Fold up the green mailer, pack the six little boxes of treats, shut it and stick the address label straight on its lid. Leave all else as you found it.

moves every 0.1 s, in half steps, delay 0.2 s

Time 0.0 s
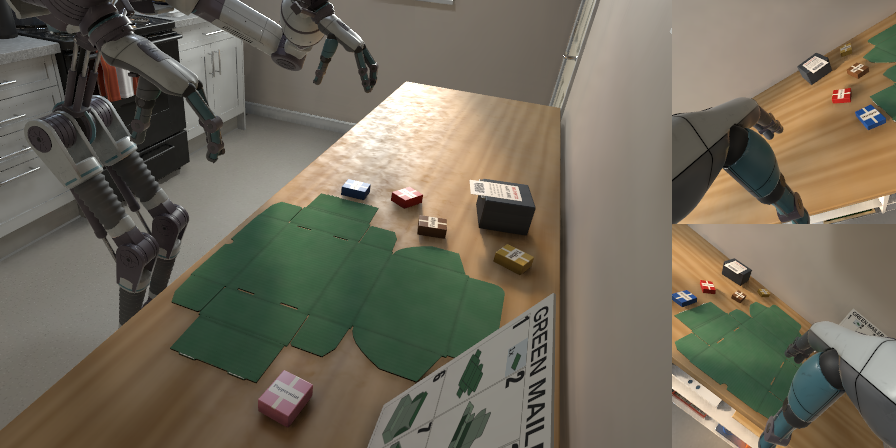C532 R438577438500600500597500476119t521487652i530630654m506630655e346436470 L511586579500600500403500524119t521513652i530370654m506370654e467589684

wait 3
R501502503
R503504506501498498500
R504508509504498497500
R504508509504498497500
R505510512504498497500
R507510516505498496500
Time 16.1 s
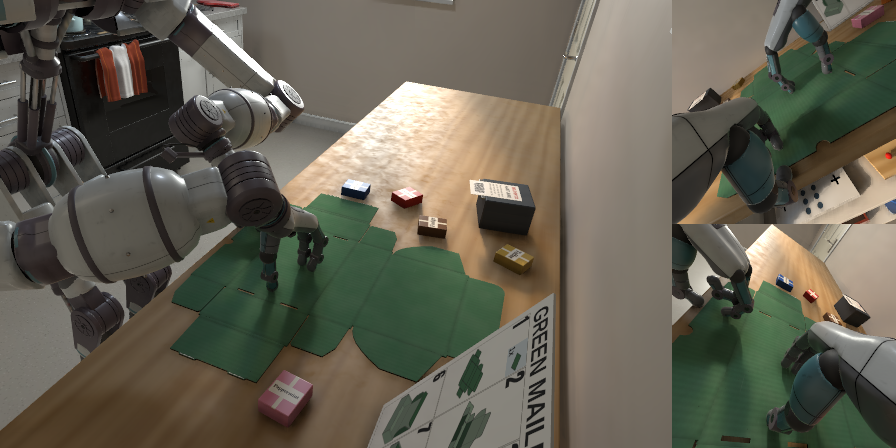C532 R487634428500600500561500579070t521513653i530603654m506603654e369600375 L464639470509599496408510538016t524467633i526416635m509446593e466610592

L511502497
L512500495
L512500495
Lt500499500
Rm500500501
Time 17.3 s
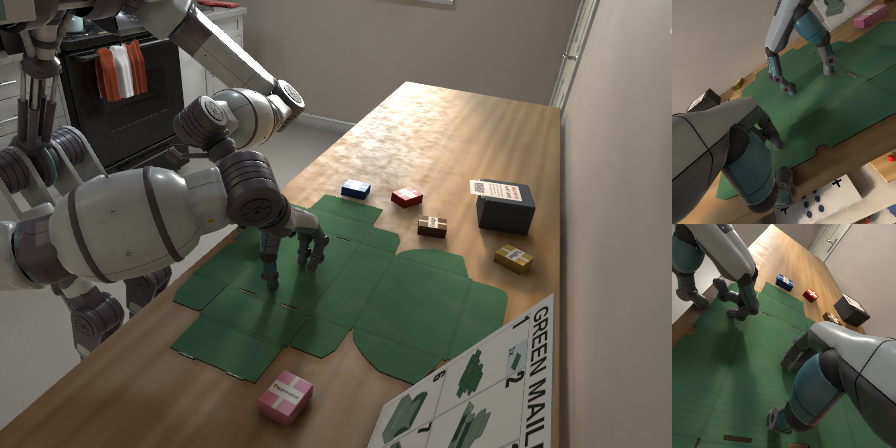C532 R488634428500600500561500579070t521513653i530603654m505604654e369600375 L465639470509599496408510537016t524467633i526416635m509446593e466610591

Rm500498501 L500506500
Lt500500501
Rm501498500 Li499501500
Lt499501500
L503506499
Rt502500500 L505506498t500502501e506496501
L506504497t500502501
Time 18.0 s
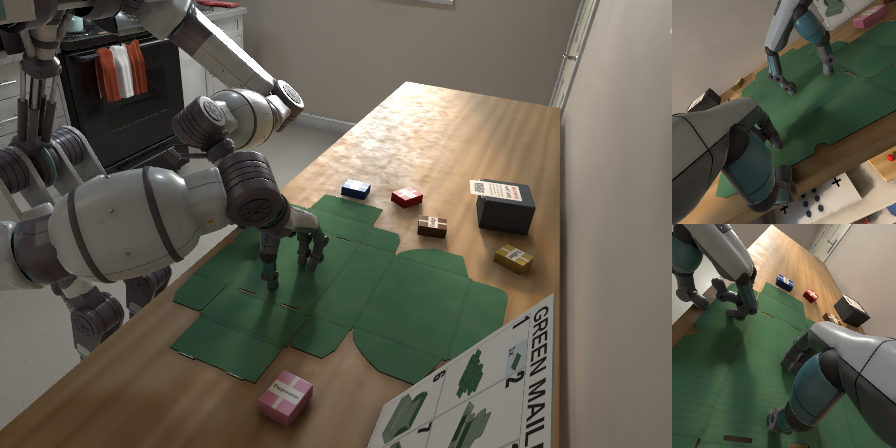C532 R488634428500600500561499580070t521513653i530603655m506603654e369600375 L465639470509599496408510537015t524466633i526416635m509446593e466610592

L509504496
Rt502500501 L509502496
Rm500500501 L509498496
Rt503500501 L508492498
Ri500500499 L508488498
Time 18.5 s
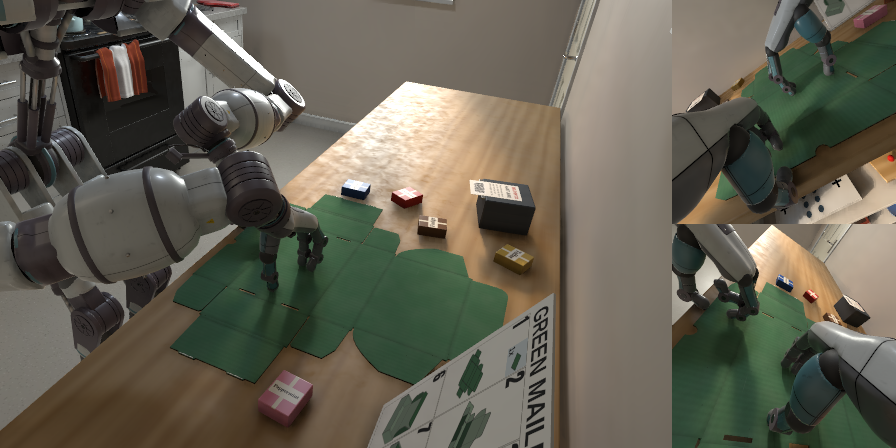C532 R487634428500600500561499580069t521513653i530603655m506602654e369600375 L466639469509600496408510538017t524469634i526417635m509446593e467609591

Rm500501500 L506486497t500498499
L505488496
Rm500502500 L506488497t500497498
Rt502499500i500500501 L505488498t500498499
Rm499502501 L503490499
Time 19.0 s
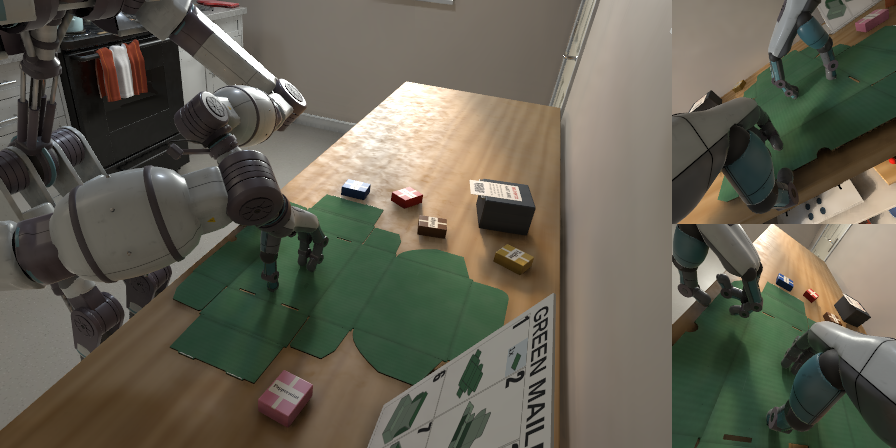C532 R488634428500600500561500580069t521513654i530603654m506602654e369600375 L467635469509599496408510537016t524468633i526417635m509446593e468608590

L501494498
hold
Rt502499500
hold
L501500498499502497500t500502500i500498500
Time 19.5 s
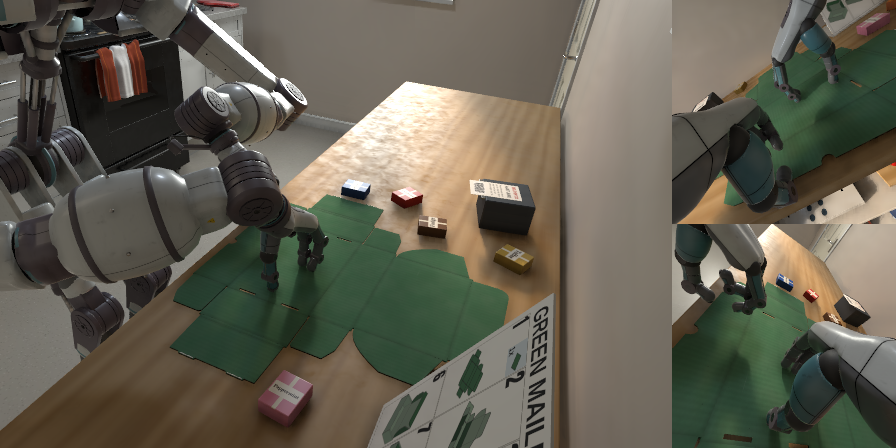C532 R488634428500600500561500580069t521513653i529603655m506603654e369600375 L467634469509599496408510537015t524467633i526417635m509446593e469608590

R493516501i501501500 L494494499496512495500t500506500i499494500
R486516504t502499500 L484490500493522492500t500508501i499493500e504482534
R483516506 L476490503490526490500t500505500
R483516506499498502500t503498500 L474490502488526489500
R483516506 L473494503490526490500i500499500
R483514506t503499500i500499500m501501501 L476496503490526490500e498482549
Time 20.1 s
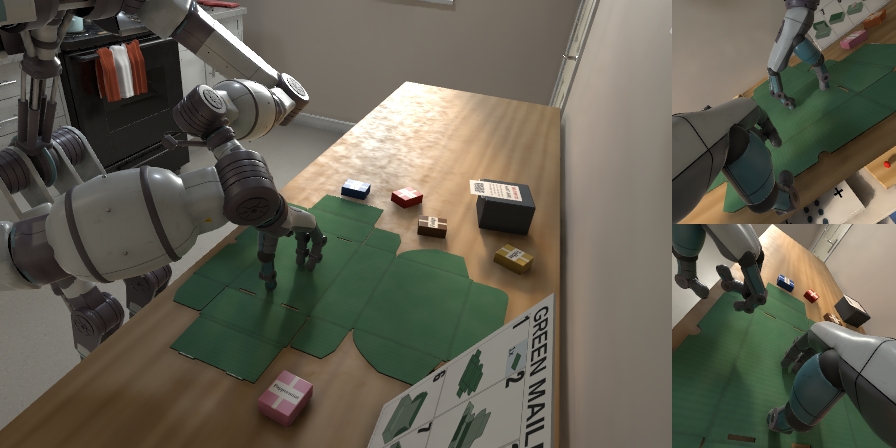C532 R486634429501600500561500579071t521513653i530604655m505604654e367600375 L464632469515598488416519550026t524474633i525410635m509446593e469605598

R483514506501498503500 L475500504490526490500
R483514506i500498500m502500500 L477500505490526490500
R483514506 L475502504489528491500
R483514506t503500500 L475504504489528491500
R483512506m501499500 L476506507487526491500
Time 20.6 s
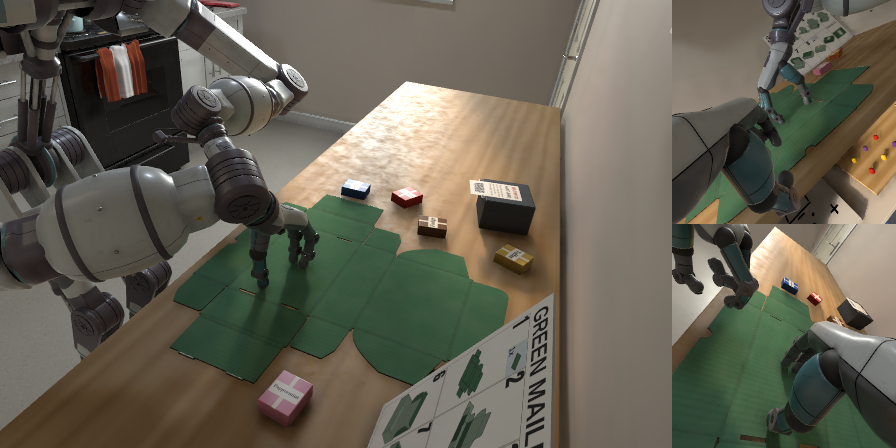C532 R482634430501600500560499580072t521512653i530603655m506605654e364600374 L457631469521595476433532567026t524474633i525409635m509446593e467601610

R484512505499498502500 L477508505488526489500e488480551
R489512503t503501501 L477510505490526490500
Rm500499501 L479510505490526492500
Rt502501501i501499500m499499501 L486508504493516496500
L497504501496506498500
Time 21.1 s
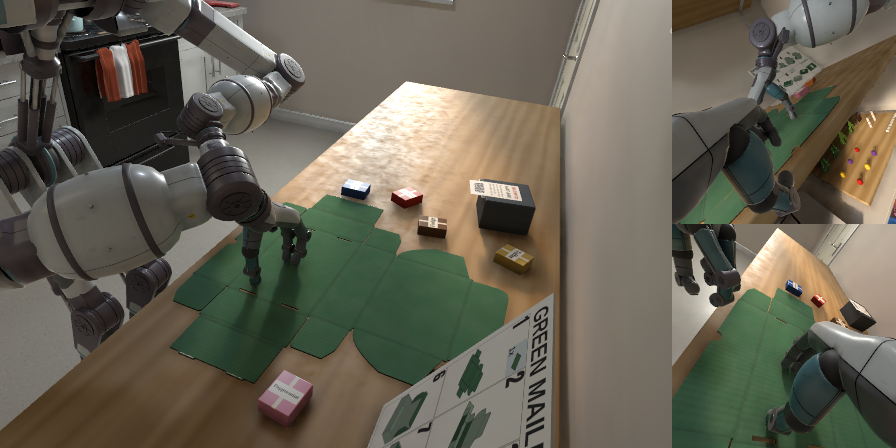C532 R479634431501600500559500581071t522512653i529604655m507604654e362600374 L450632470523589461454545577026t524474633i525409635m509446593e464596622

Rt502501500
Rt502501500
hold
hold
R501504498t501497500i500504500m499503500
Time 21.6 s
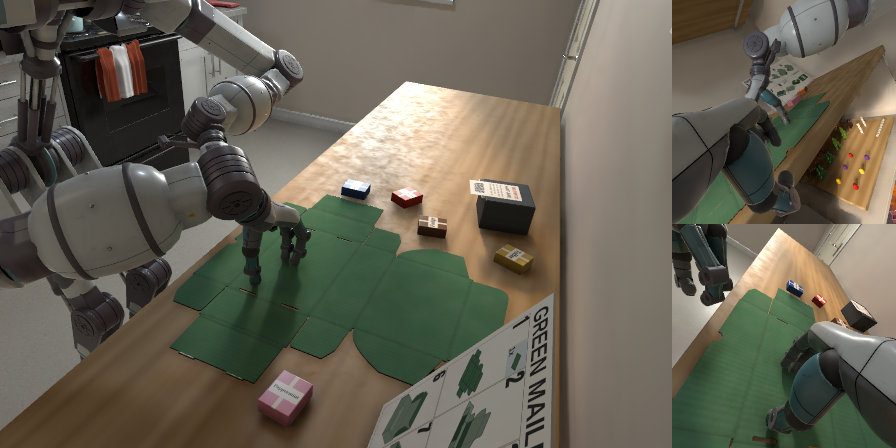C532 R479634432501600500559500581070t522512653i530603655m506603655e362600374 L449632470522588458459547578026t524474633i525409635m509446593e463596624

R504496497502502501500t501492500i500507500m499508500
R509490496t500488500i500510500m500513500
R514484496t499489500i500511500m500513500
R518486496t499490500i500511500m500510500
R520492497t499490500i500510500m500509500
R521498495500502500500t500490499m500509500
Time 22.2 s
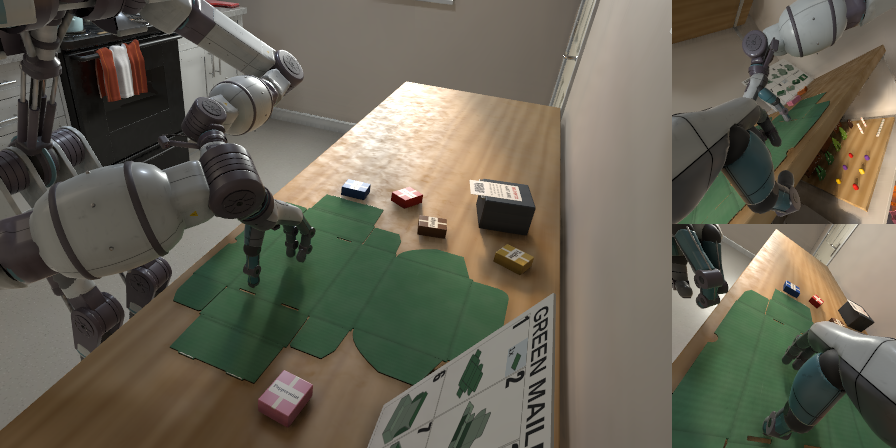C532 R482631431500600501559499580100t522498654i530618655m505619655e365599374 L449632470522588458459547578026t524474633i525409635m509446593e463596624

R522500494501502498500t500492498i500508499m500509500
R520504493
R519508494
R515514497
R511518497
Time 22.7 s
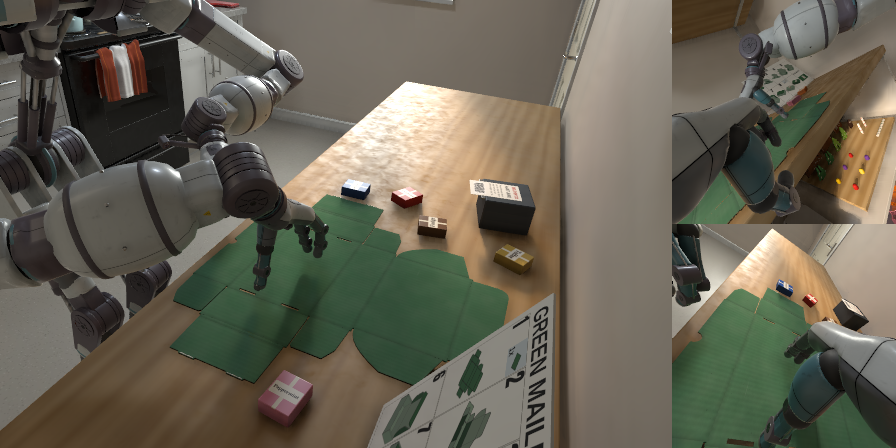C532 R488631429501600501560498580119t521487652i530630654m505630655e369599375 L449632470522588458459547578026t524474633i525409635m509446593e463596624

R505514498
R500512500
R500510500
R500510500
R500510500502502501500
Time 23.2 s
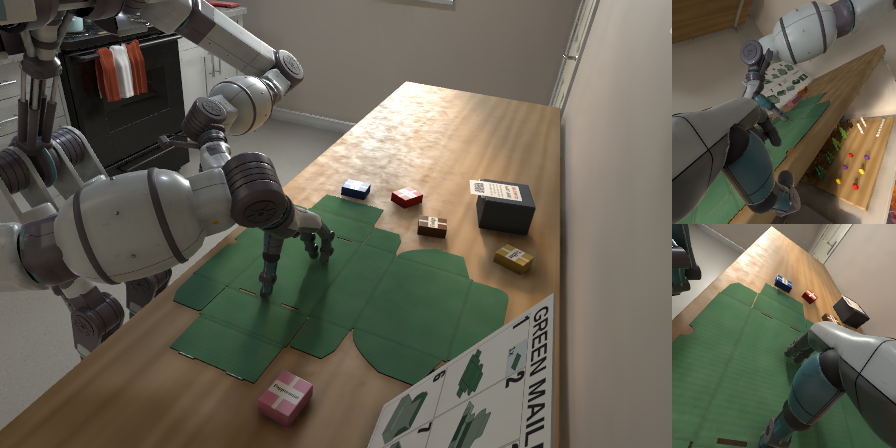C532 R489634429501600501560498580119t521486652i530630654m505631655e370600376 L449632470522588458459547578026t524474633i525409635m509446593e463596624

hold
R496508503499500502500
R491508504m500499500
R487508507499498502500
R485508506t502500500m502499500
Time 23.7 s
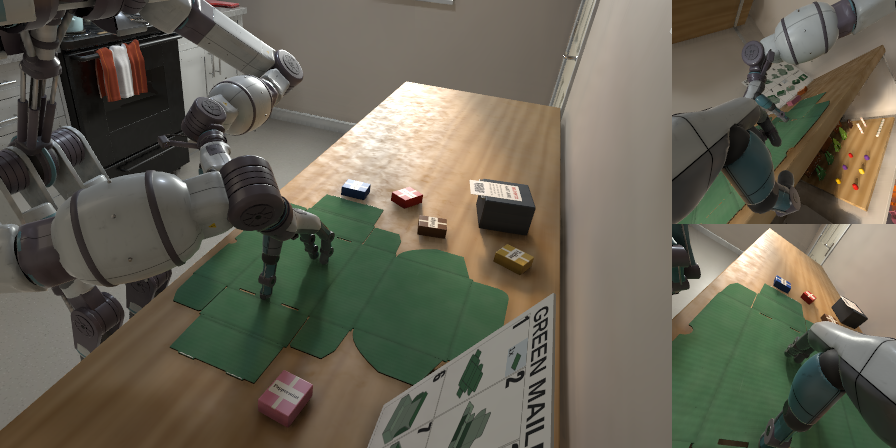C532 R489634429502600502561497580119t520486652i530630654m505631655e368601376 L449632470522588458459547578026t524474633i525409635m509446593e463596624

R485508506
R486508504499498502500t504501500
R486508504m501498501
R486506504m501497501
R485506506t503501500
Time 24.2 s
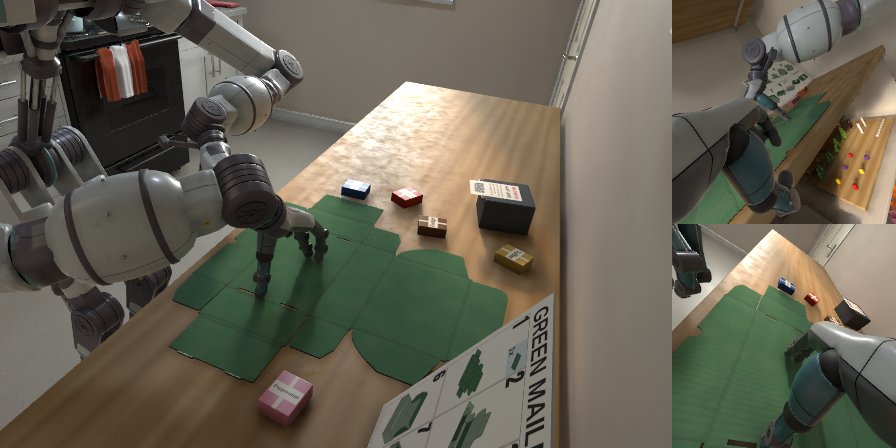C532 R486634430502600502559497580119t521486651i530630654m506632654e366601375 L449632470522588458459547578026t524474633i525409635m509446593e463596624

R485508506501498503500t503501500
R485508506t503502501
R488508505499498502500t503503501m501497501
R492508502t503505502m501497501
R495508502
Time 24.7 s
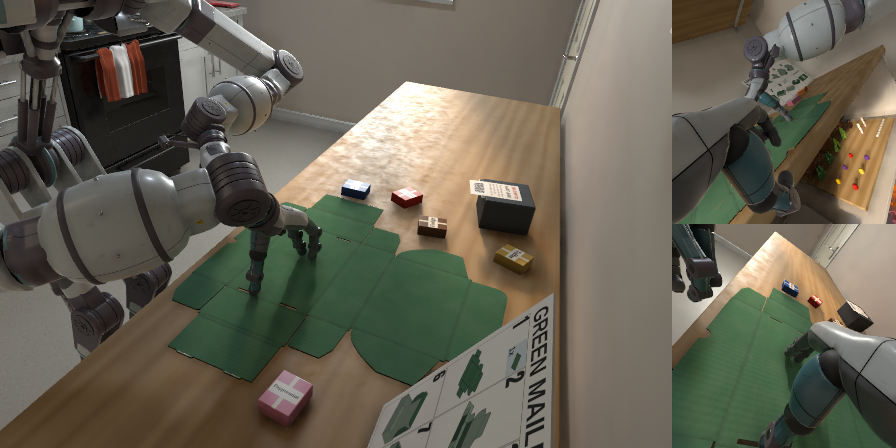C532 R483634432502600502559497581119t522487651i530630654m506631654e364601375 L449632470522588458459547578026t524474633i525409635m509446593e463596624

Rt503504501m501496501
Rt503503500
hold
hold
Rm502495501
hold
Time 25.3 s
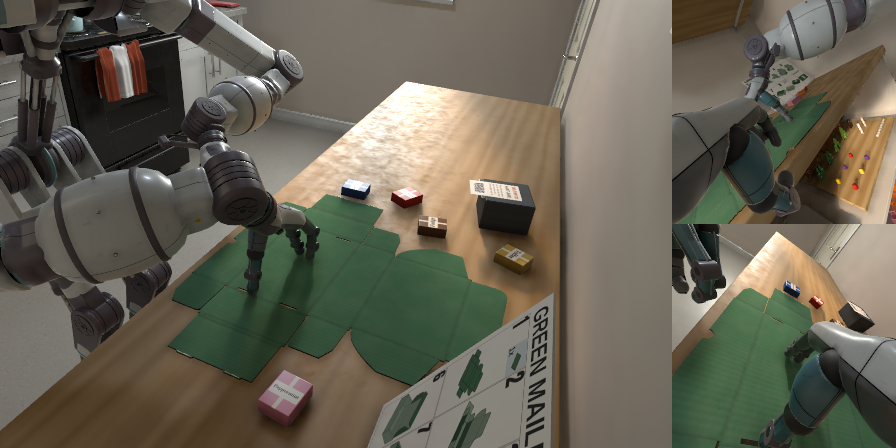C532 R482634432502600502558497581119t523490652i530630654m506631654e364601375 L449632470522588458459547578026t524474633i525409635m509446593e463596624

hold
hold
Rm501496501
Rt501502501
hold
Rm500496501
hold
Rt501502500
hold
hold
Rt500502501
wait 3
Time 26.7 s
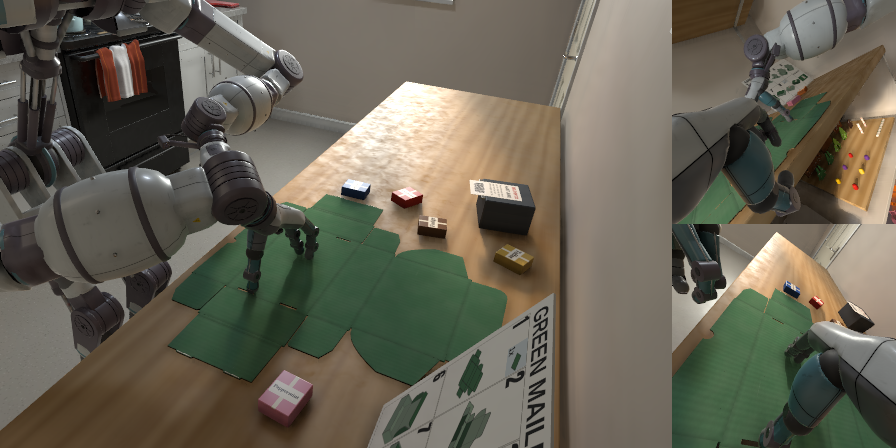C532 R482634432502600502559497581119t522489652i530630654m506630655e364601375 L449632470522588458459547578026t524474633i525409635m509446593e463596624

hold
Rt500502500
hold
Rm501497501
hold
hold
hold
hold
Rm500497500
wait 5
Rm501496501
hold
hold
hold
hold
Rm500496502
hold
hold
hold
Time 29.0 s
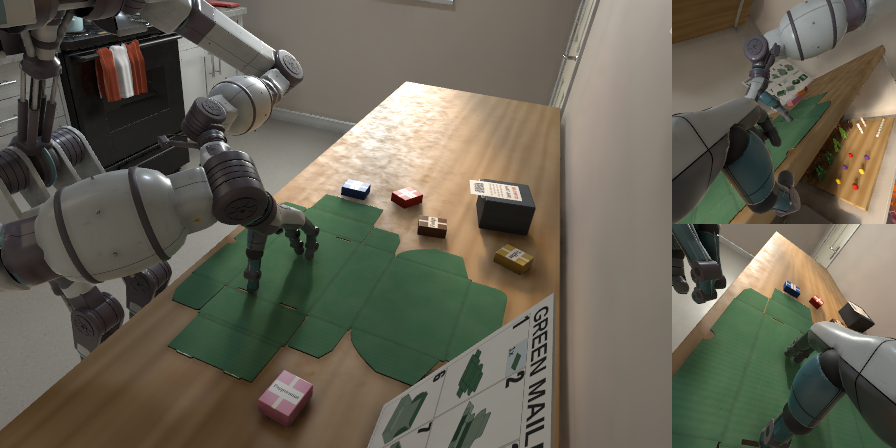C532 R482634432502600502559497581119t522490652i530630654m506630655e364601375 L449632470522588458459547578026t524474633i525409635m509446593e463596624

hold
hold
Rm501497500
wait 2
Li500499500
Lt516492504i500491503m500500507
Lt545469501i501466510m498486538
Lt559445486i506435498m496433560
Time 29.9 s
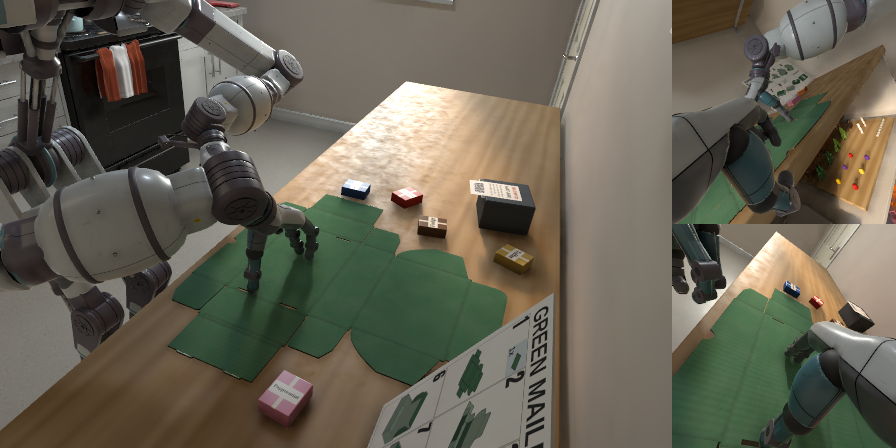C532 R482634432502600502559497581119t522490652i530630654m506630654e364601375 L449632470522588458459547578025t535470636i524402638m508446599e463596624

Lt543429467i509435485m498381531
Lt505428458i510459481m500385489
Lt486451469i508482486
Lt488480485m501484487
Lt494496498i501507505m500505503
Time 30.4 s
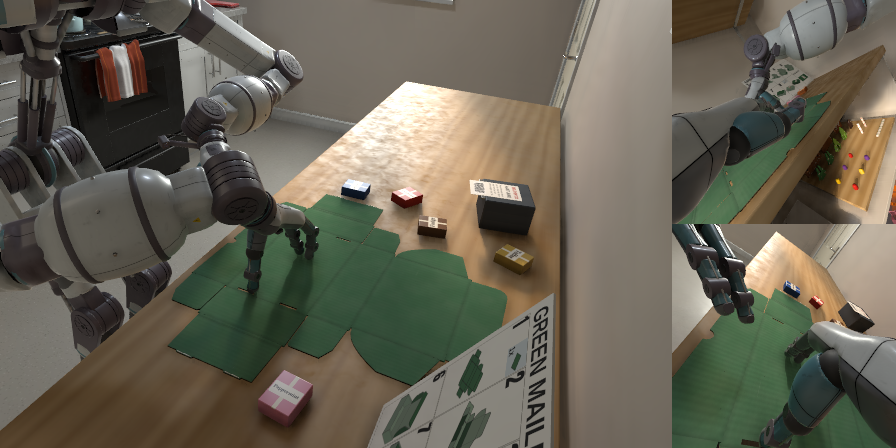C532 R482634432502600502559497581119t522490652i530630654m506630654e364601375 L449632470522588458459547578036t583378594i536329625m506315631e463596624

Lt502503503i498535516m500527516
Lt504506506i496557511m501554515
Lt506506505i497553499m501563502
Lt505505502i499532494m500549491
hold
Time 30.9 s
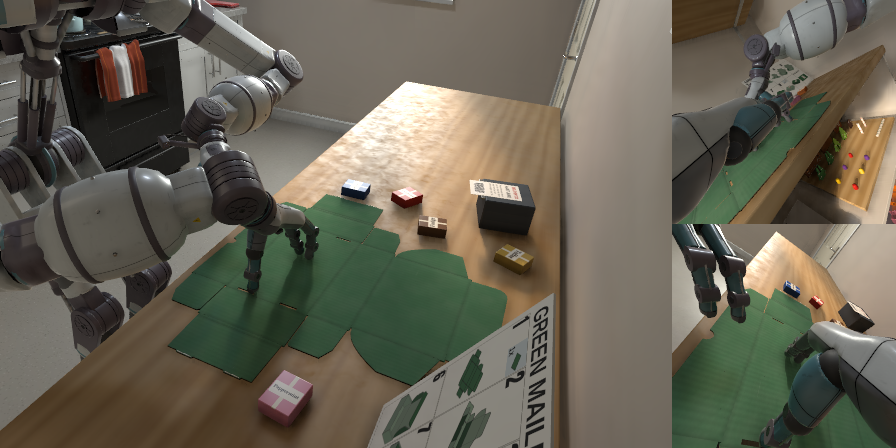C532 R482634432502600502559497581119t522490652i530630654m506630654e364601375 L449632470522588458459547578000t582379596i534384636m507372646e463596624

Lt500502502i500507497m500508497
hold
Rm500497501
Li500500499
hold
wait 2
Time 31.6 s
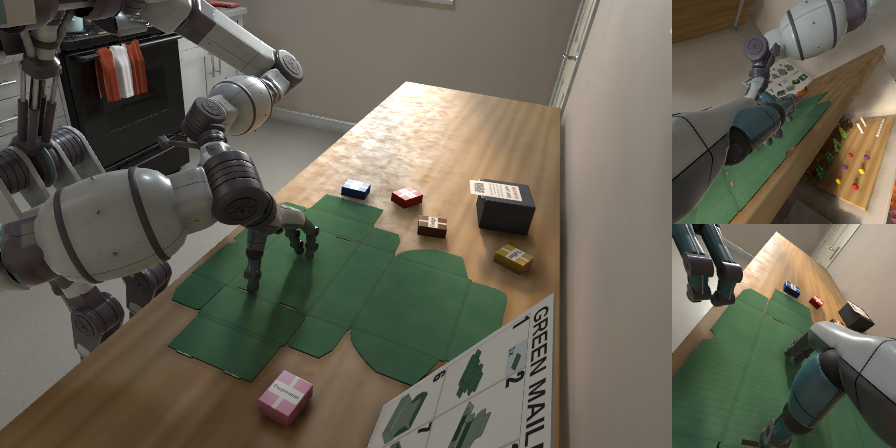C532 R482634432502600502559497581119t522490652i530630654m506630654e364601375 L449632470522588458459547578000t583382599i533399630m507395638e463596624

hold
hold
hold
hold
hold
Rm501497501
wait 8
Rm500497500
Rt500501500
hold
hold
hold
hold
hold
hold
Rm501498501
hold
L500500500
R498504499 L512484520502496501500
R498498499 L529464548504492502500
R500492500m501497501 L543452558505488503500e506438551
R500486500m500498501 L539462542504490502500
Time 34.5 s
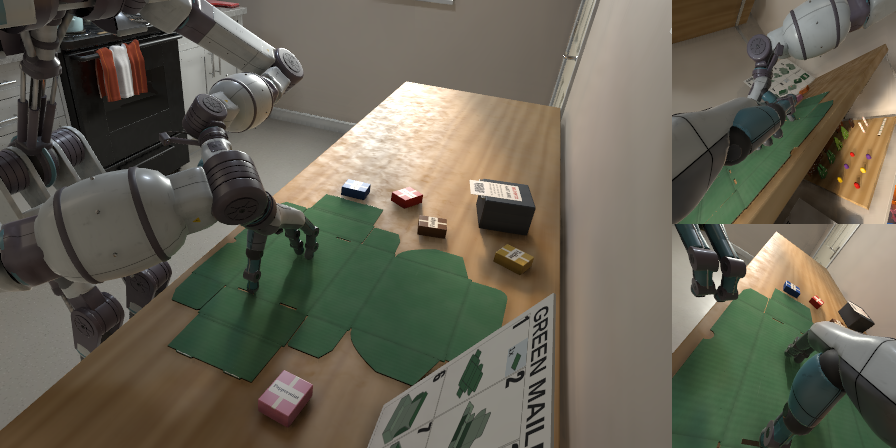C532 R482634432502600502559497581119t522491652i530630654m506630655e364601375 L452629475523589460457546577000t583382599i533399630m507395638e463592628

R500488500t500497501m499501500 L521482516
Rt500496500m499502499
Rt500496500 L501500498
hold
hold
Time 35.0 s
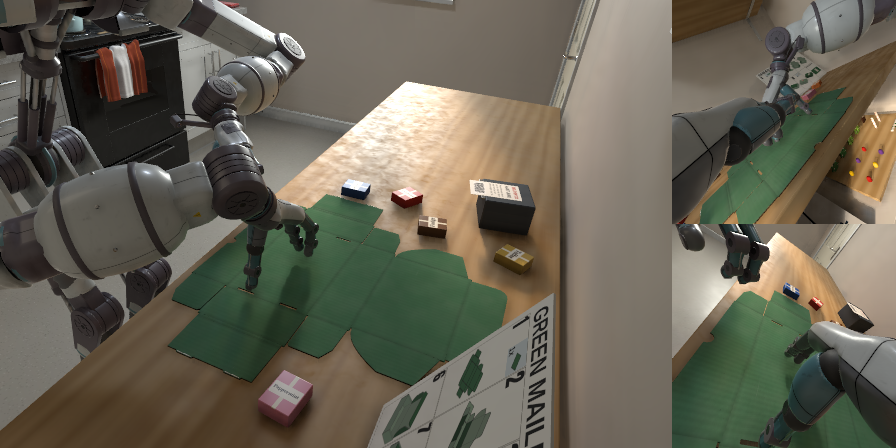C532 R482632432501600502558498581119t522486652i530630654m506630654e364600374 L457624480523590462453544576000t583382599i533399630m507395638e464585633

hold
L500502500
L499504502
hold
hold
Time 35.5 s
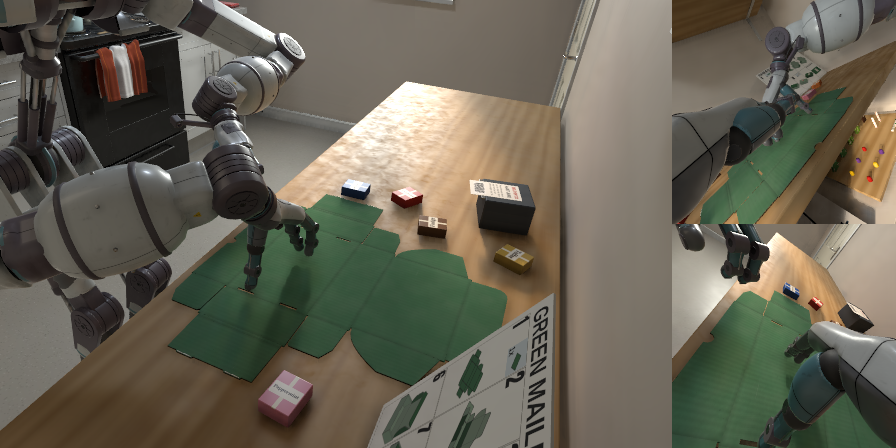C532 R482632432501600502558498581119t522486652i530630654m506630654e364600374 L457624480524590462453544576000t583382599i533399630m507395638e463585633

L534484505502494501500
L569470511504490500500
R502500501 L587464512506488501500e528450504
L586468506505488503500
L587468500505486503500
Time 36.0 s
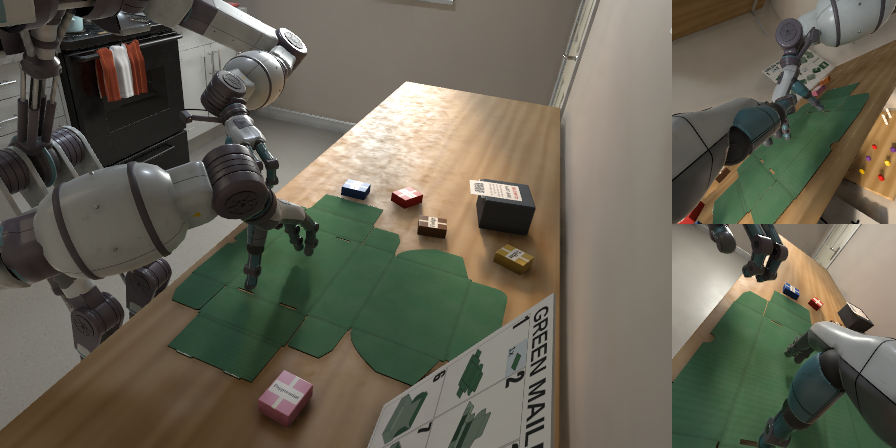C532 R482632432501600502558498581119t522486652i530630654m506630654e364600374 L469619482525591466448542574000t583382599i533399630m507395638e467579634

L588468494506486501500e528468483
L586472488506488501500
L588474482506488501500
L586480477505486503500e533486461
L587480470504486500500
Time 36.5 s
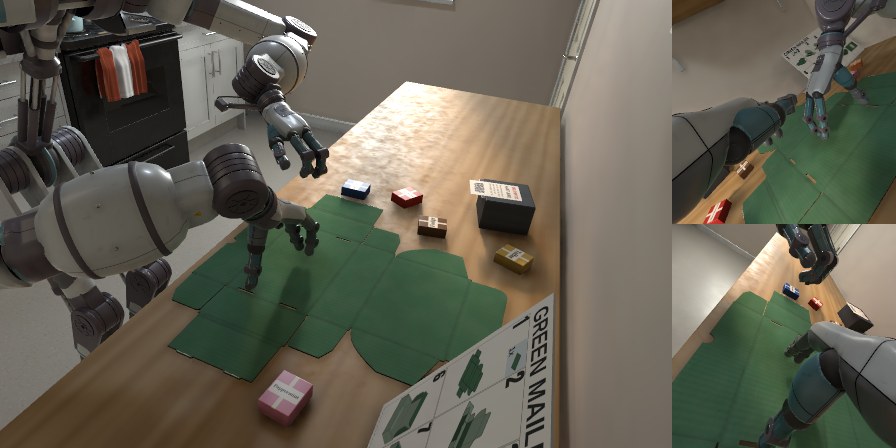C532 R482632432501600502558498581119t522486652i530630654m506630654e365600374 L492612481527593474439537570000t583382599i533399630m507395638e474571629

L587484466504488500500
R497500501 L586486460504488500500e534492443
R492500507500506500500 L581490456504486500500
R485500510500510500500 L578494449504486500500
R480500512500512500500 L576498446504488500500e531500423
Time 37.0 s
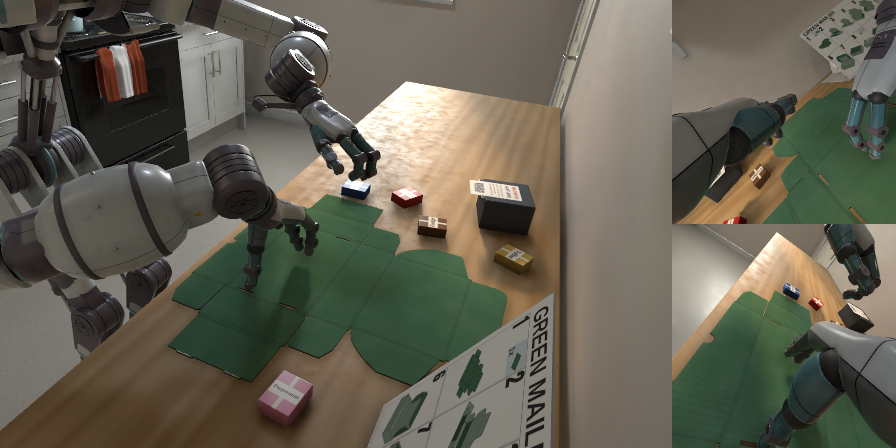C532 R481632433501600501560498580119t522486652i530630654m506630654e364600374 L516608471527594482430533563000t583382599i533399630m507395638e483569614

R478498511500512500500e474496493 L575500443504488500500
R479500513502512501500 L572504439504486500500
R481500514502514501500 L571508437504486500500
R479502513500514500500 L571514434506488501500e521504409
R478498511501512498500 L569514433505488498500
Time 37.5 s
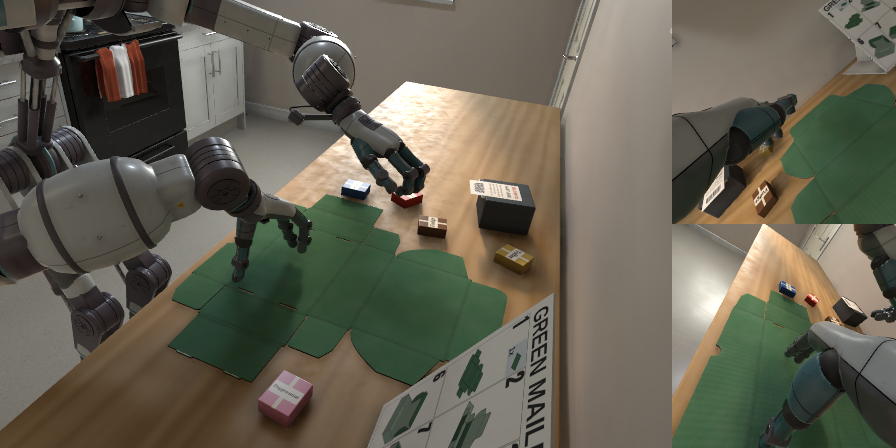C532 R475632436501600502570498572119t522486652i530630654m506630654e358600373 L538609454527596491421527555000t583382599i533399630m507395638e490569592

R478500511501512498500 L564516430505488498500e513500402
R480498512500512500500 L560518428505486498500
R479500513500512500500 L559520425504486500500
R480500512500512500500 L558530427504488500500e497500393
R487500507500508500500 L557532426504488497500
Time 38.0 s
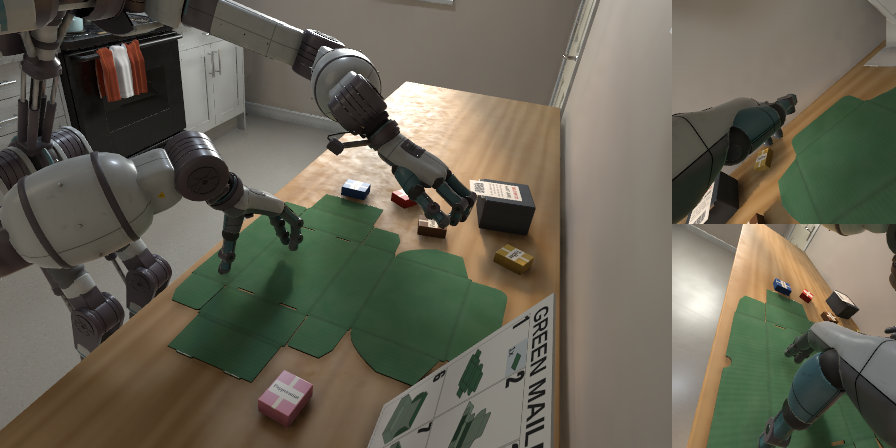C532 R470632439502600501577498564119t522486652i530630654m506630654e352601373 L553613438525597498415523547000t583382599i533399630m507395638e493569565

L553532424504488497500
L549540424504488500500e479498381
L549544424505488498500
L544550428504488497500
L537554433504488497500
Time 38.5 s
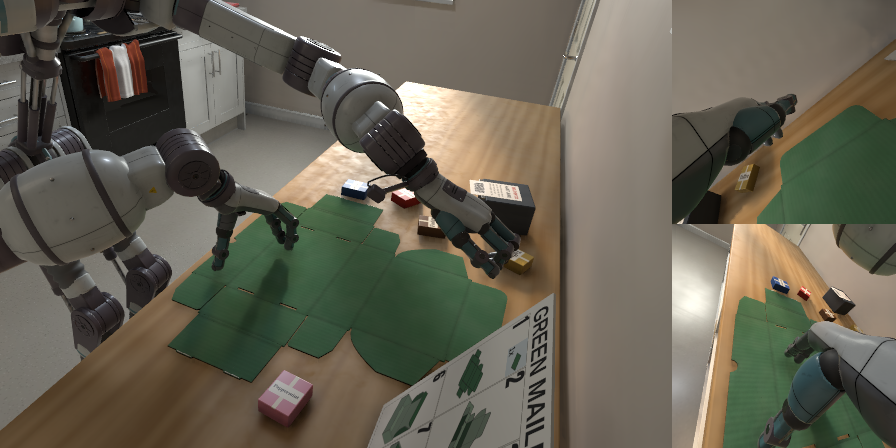C532 R469632440502600501579498561119t522486652i530630654m506630654e350602373 L568622418523597506410519538000t583382599i533399630m507395638e488568533

L524556447504490497500e450486383
L514554462504492497500
L513550473502492496500
L507538483
L502518492
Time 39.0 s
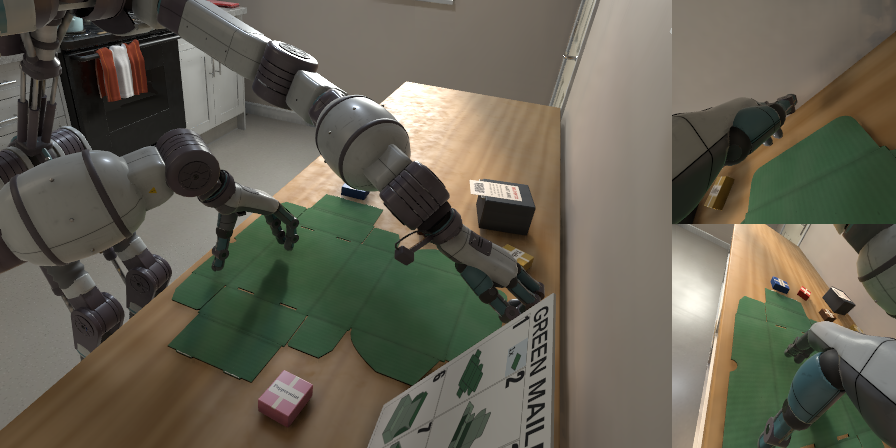C532 R469632440502600501579498561119t522486652i530630654m506630654e350602373 L574636406521597512406517530000t583382599i533399630m507395638e474565502

hold
L499502502501500498500
hold
hold
L501502498
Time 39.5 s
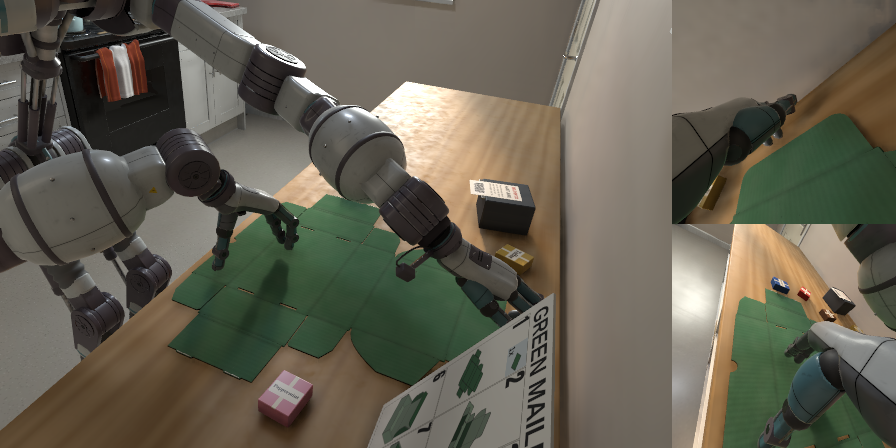C532 R469632440502600501579498561119t522486652i530630654m506630654e350602373 L574638405522597513406518530000t583382599i533399630m507395638e471566498

R498500499
R499500497
hold
hold
L499504502
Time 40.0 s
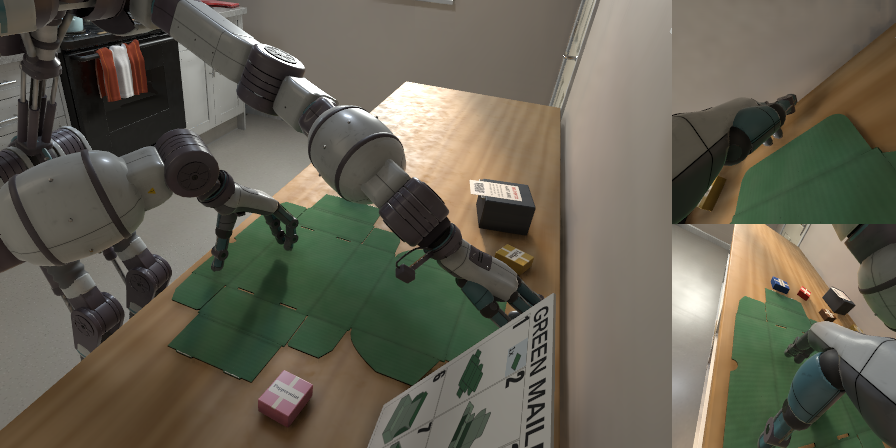C532 R469632440502600501579498561119t522486652i530630654m506630654e350601372 L574638405522597513406518530000t583382599i533399630m507395638e471565498

L497508501
L497510501
L497510501
L499510502
L499510502
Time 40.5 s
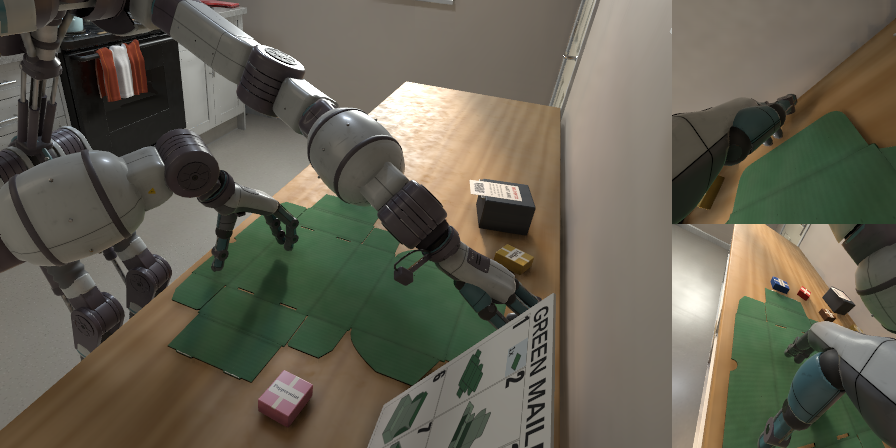C532 R469632440502600501579498561119t522486652i530630654m506630654e350601372 L574640405522597513406518530000t583382599i533399630m507395638e471567498

L494504503
L486502504e520504529
L484502507
L484502507
L484502507
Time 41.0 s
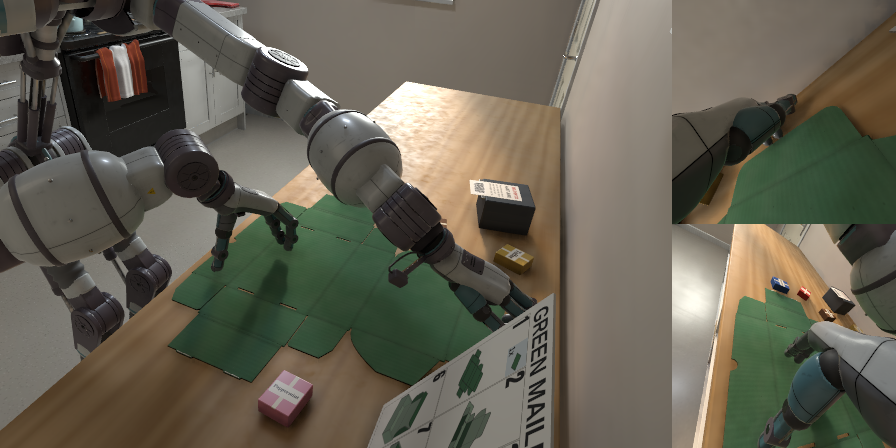C532 R469632440502600501579498561119t522486652i530630654m506630654e350602372 L572641406523596513406519530000t583382599i533399630m507395637e474568503

L483502506
L483502506i499501500
L483502506
L484502507
L484502507i500501500
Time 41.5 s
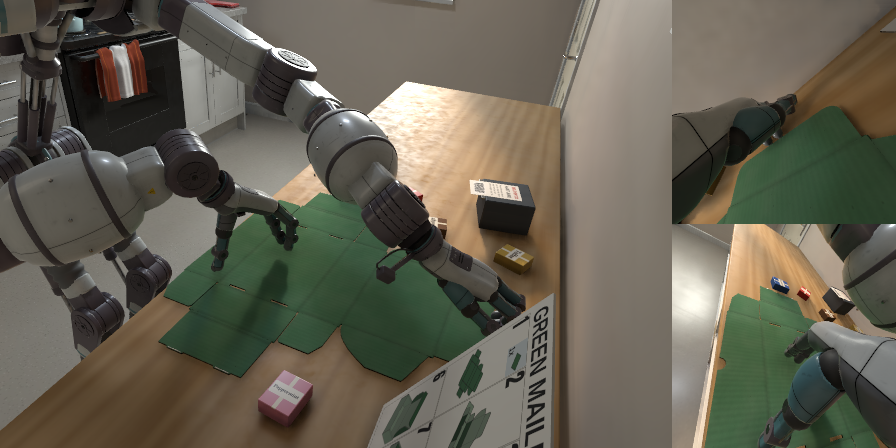C532 R469632440502600501579498561119t522486652i530630654m506630654e350602372 L567641408523597512406519530000t583382599i533399630m507395637e478570510

L484502507
L485502506
L484502505
L485502506
L491502504
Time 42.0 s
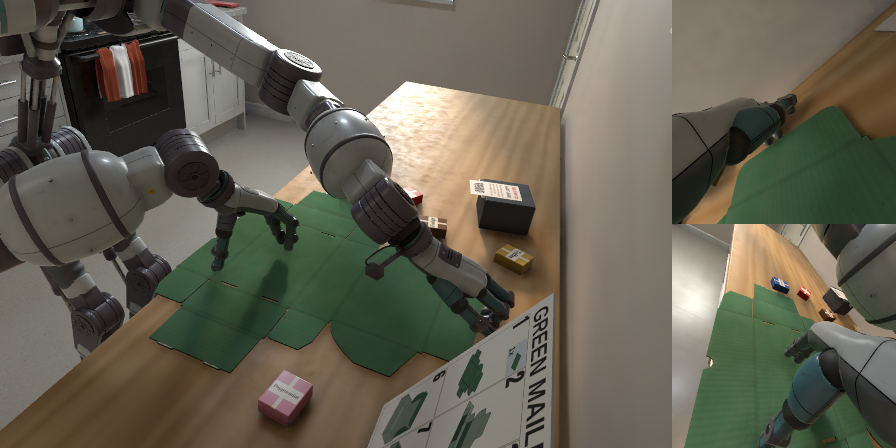C532 R469632440502600501579498561119t522486652i530630654m506630654e350602372 L563641409523597512406518530000t583382599i533399630m507394637e480571515

Li501501500
L500502500m500501500
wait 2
B499500500
B498500500
Li499500500m500502500 B497500500
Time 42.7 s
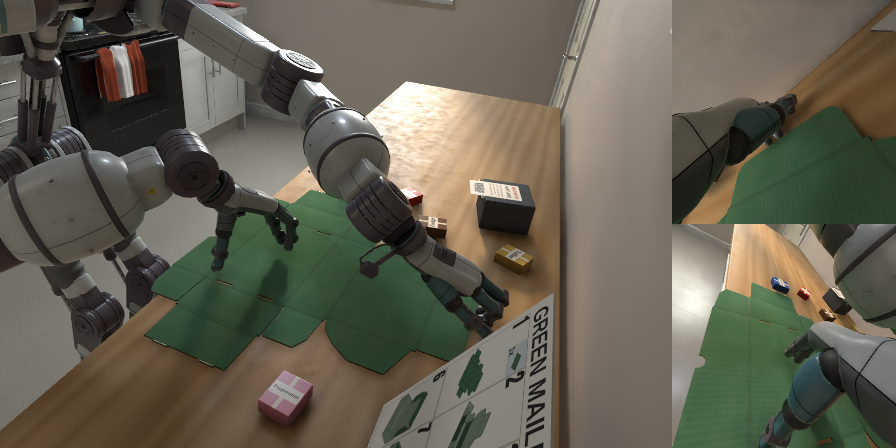C532 R469632440502600501579498561119t522486652i530630654m506630654e350602372 L562641410523597512406518530000t583382599i534400630m507394637e480572517

B495500500
B494500500
B493500500
Lm501501501 B492500500
B491500500
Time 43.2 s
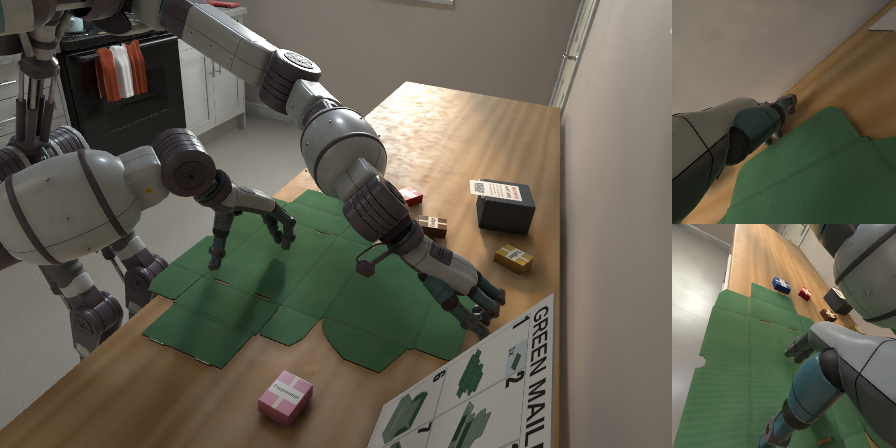C532 R466632441502600501579498561119t522486652i530630654m506630654e347602373 L560641411523597513406518530000t583382599i533399630m507395637e478572518

B491500500
Lm500501501 B490500500
B489500500
B489500500
B490500500
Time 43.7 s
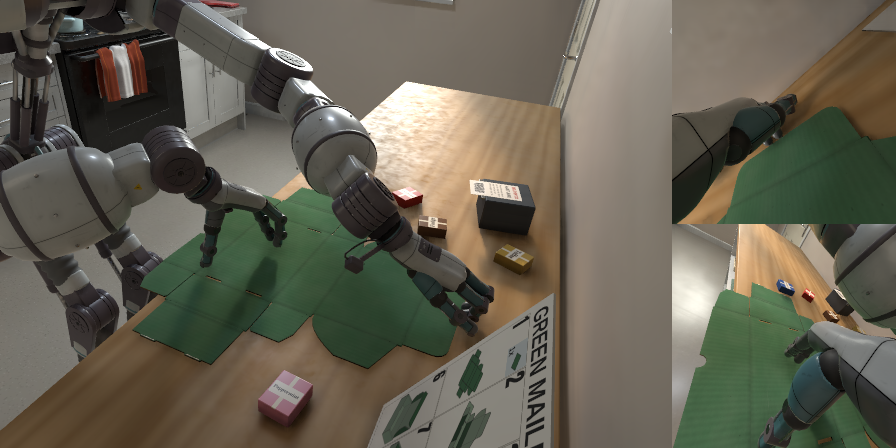C532 R462632443502600501579498561119t522486652i530630654m506630654e342601375 L555641413523597512406518530000t583382599i533399630m507395637e473572520

L500502500m499501500 B490500500
B490500500
B491500500
Li501500499 B491500500
B492500500
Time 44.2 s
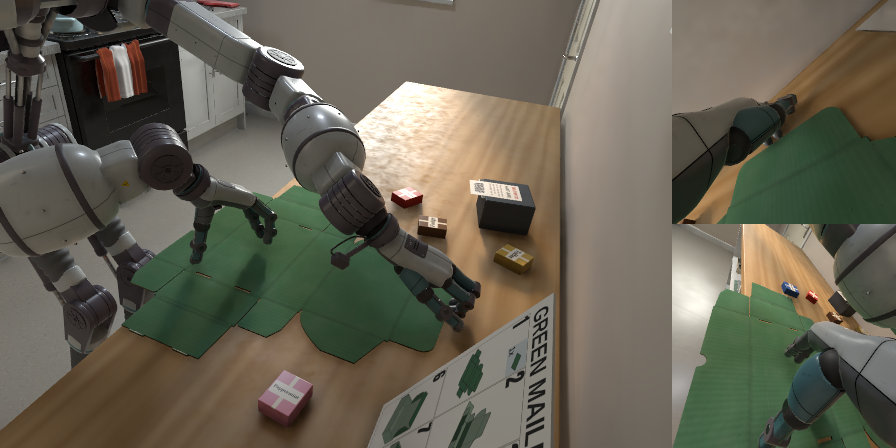C532 R457632445502600501579498561119t522486652i530630654m506630654e337602377 L550641415523597513406518530000t583382599i533399630m506395637e468572522

B493500500
Lm501501500 B495500500
Li499501501 B496500500
B497500500
hold
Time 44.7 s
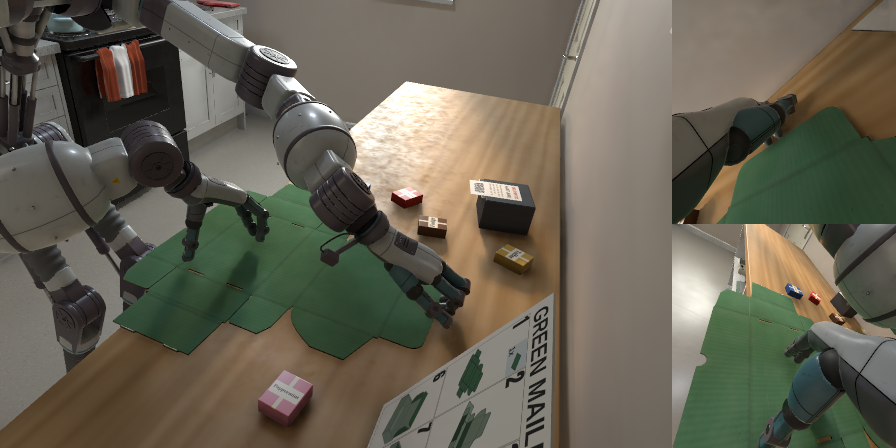C532 R453632446502600501579498561119t522486652i530630654m506630654e334602379 L546641416523597513406518530000t583382599i534399629m507395637e465572523

B496500500
B486500500
B477500500
B478500500
Lm500502501 B488500500
